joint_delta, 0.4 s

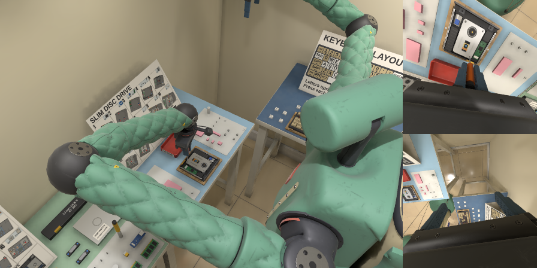R joints -27 88 54 104 95 -117 14, 543 -718 1225, 0 0 -100, 0 -100 0, 110. L joints 107 9 -118 115 -84 61 105, 561 -146 902, 0 0 -100, -10 100 0, 15. Torso joints 662. Camera 174 535 1978, 27 -57 -78, -90 -44 0

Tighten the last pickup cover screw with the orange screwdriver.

R500500500499500500500500 L497499499498498500484493
